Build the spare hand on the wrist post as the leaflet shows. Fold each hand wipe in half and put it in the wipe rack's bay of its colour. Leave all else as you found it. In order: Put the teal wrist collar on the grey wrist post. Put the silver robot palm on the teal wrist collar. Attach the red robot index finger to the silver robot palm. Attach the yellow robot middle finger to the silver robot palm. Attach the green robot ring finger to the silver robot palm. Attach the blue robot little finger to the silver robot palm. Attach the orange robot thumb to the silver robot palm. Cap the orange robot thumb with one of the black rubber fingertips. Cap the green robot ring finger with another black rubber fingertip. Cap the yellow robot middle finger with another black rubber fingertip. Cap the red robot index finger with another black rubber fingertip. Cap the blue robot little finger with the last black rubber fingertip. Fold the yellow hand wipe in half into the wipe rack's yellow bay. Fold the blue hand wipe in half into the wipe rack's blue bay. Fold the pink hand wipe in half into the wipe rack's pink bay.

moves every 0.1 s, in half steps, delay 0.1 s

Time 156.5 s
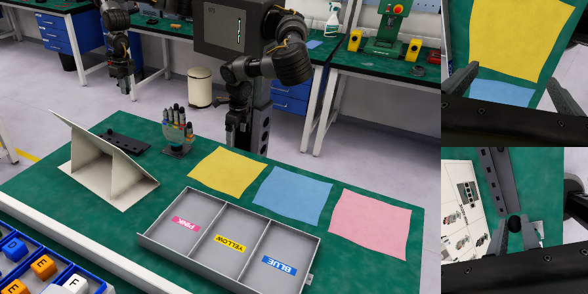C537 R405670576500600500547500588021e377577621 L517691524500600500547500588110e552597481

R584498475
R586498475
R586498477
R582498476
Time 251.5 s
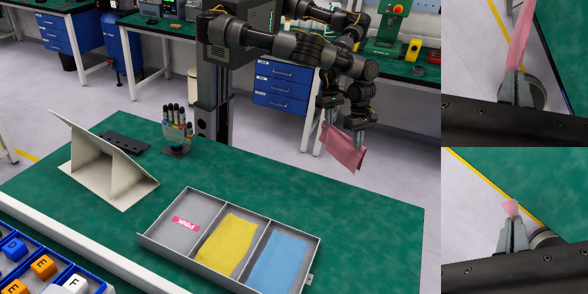C537 R630692517511596476408500460002e567601527 L612692557511596476408500460003e638609623

B456499519
R503502496 B464499516
R501500496 L500500498 B474499511
B485500506
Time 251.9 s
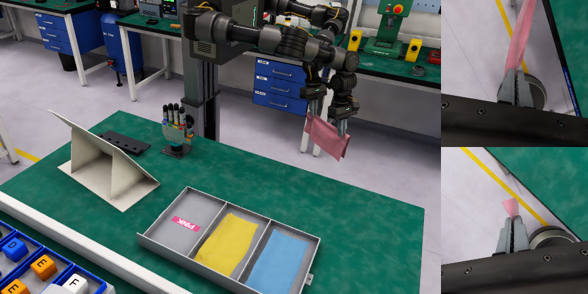C537 R622692534512596476411500455002e559601539 L602692573512596476411500455003e625609638

R503504494 B495500500
B500500494
B501500485
B501500475
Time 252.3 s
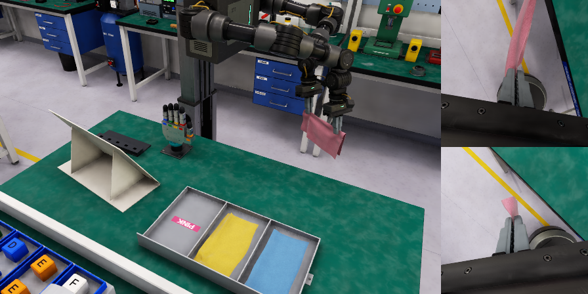C537 R620693533512596476410500455002e556601538 L600692573512596476410500455003e624609636

B501500464
R494496499 L494498501 B502500455
L496500497 B502500447
R499502494 L499502496 B502500440
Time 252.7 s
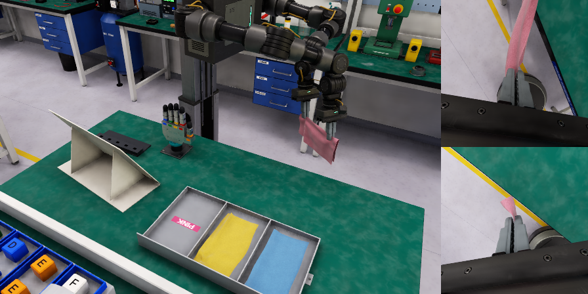C537 R606692520509596475406500466002e542601531 L591692562509596475406500466003e622609620

B503500434
B503500429
B503500425
R496498501 L498498502 B502500420
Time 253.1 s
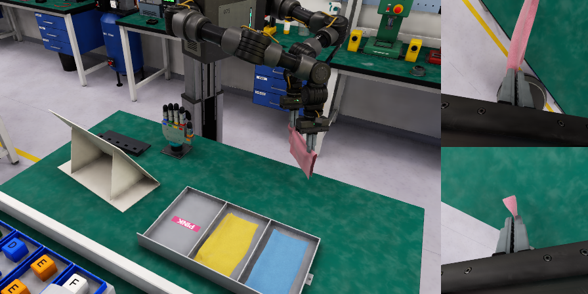C537 R578693499504597474401500486002e517601523 L572693543504596474401500486003e614609593

B503500419
B503499420
B503499419
B502499422
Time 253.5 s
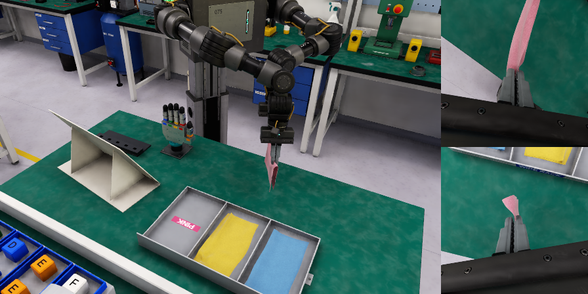C537 R540692482497597474401500510002e486601520 L545692526497597474401500510003e598609565

B503499426
B503499431
B502500437
B501500443
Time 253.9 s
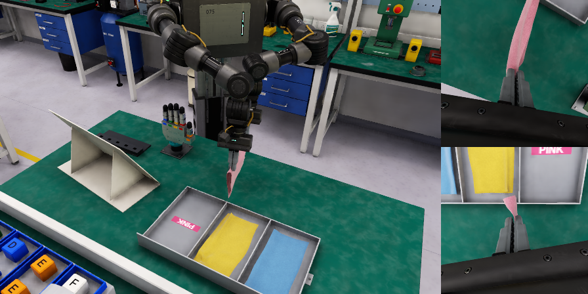C537 R504692476492597475405500531002e461601524 L518692518492597475405500532003e579609544

R502500500 B502500451
R504498501 B502500459
B501500468
L504500501 B500500478
